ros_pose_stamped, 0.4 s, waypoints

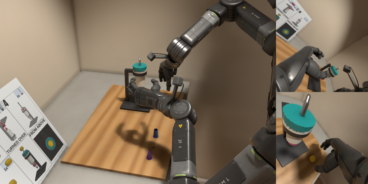R 493 -261 104, 0 -1 -100, 56 -83 0, 69, tips 15 5 124, 24 88 125, 6 89 126, -10 40 66, -21 39 60. L 506 -44 214, 47 -88 0, -88 -47 0, 54, tips 15 -12 124, 24 -81 126, 6 -82 125, -10 -40 66, -21 -40 59. Base. Camera 154 815 700, 35 -80 -49, -92 -40 -1
right_pose: {position: {x: 0.4929, y: -0.2610, z: 0.1043}, orientation: {x: 0.955, y: 0.296, z: -0.002, w: 0.003}}
right_gripper: {position: 0.0687}
right_thumb: {thumb_x: 0.0149, thumb_y: 0.0047, thumb_z: 0.1241}
right_index: {index_x: 0.0237, index_y: 0.0883, index_z: 0.1254}
right_middle: {middle_x: 0.0057, middle_y: 0.0885, middle_z: 0.1257}
right_ring: {ring_x: -0.0097, ring_y: 0.0404, ring_z: 0.0661}
right_little: {little_x: -0.0212, little_y: 0.0390, little_z: 0.0596}
left_pose: {position: {x: 0.5065, y: -0.0436, z: 0.2140}, orientation: {x: 0.606, y: -0.366, z: 0.604, w: 0.365}}
left_gripper: {position: 0.0542}
left_thumb: {thumb_x: 0.0149, thumb_y: -0.0123, thumb_z: 0.1245}
left_index: {index_x: 0.0239, index_y: -0.0813, index_z: 0.1256}
left_middle: {middle_x: 0.0062, middle_y: -0.0816, middle_z: 0.1255}
left_ring: {ring_x: -0.0100, ring_y: -0.0399, ring_z: 0.0663}
left_little: {little_x: -0.0212, little_y: -0.0396, little_z: 0.0591}
base: {forward: 0.0000, left: 0.0000, turn_left: 0.000}

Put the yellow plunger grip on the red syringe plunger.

right_pose: {position: {x: 0.4927, y: -0.2614, z: 0.0781}, orientation: {x: 0.955, y: 0.296, z: -0.001, w: 0.003}}
right_gripper: {position: 0.0688}
right_thumb: {thumb_x: 0.0150, thumb_y: 0.0048, thumb_z: 0.1241}
right_index: {index_x: 0.0236, index_y: 0.0885, index_z: 0.1253}
right_middle: {middle_x: 0.0056, middle_y: 0.0881, middle_z: 0.1257}
right_ring: {ring_x: -0.0098, ring_y: 0.0405, ring_z: 0.0662}
right_little: {little_x: -0.0210, little_y: 0.0389, little_z: 0.0596}
left_pose: {position: {x: 0.5063, y: -0.0434, z: 0.2146}, orientation: {x: 0.606, y: -0.366, z: 0.605, w: 0.365}}
left_gripper: {position: 0.0545}
left_thumb: {thumb_x: 0.0149, thumb_y: -0.0125, thumb_z: 0.1245}
left_index: {index_x: 0.0239, index_y: -0.0814, index_z: 0.1256}
left_middle: {middle_x: 0.0062, middle_y: -0.0817, middle_z: 0.1255}
left_ring: {ring_x: -0.0100, ring_y: -0.0398, ring_z: 0.0663}
left_little: {little_x: -0.0209, little_y: -0.0396, little_z: 0.0592}
base: {forward: -0.0001, left: -0.0002, turn_left: 0.000}
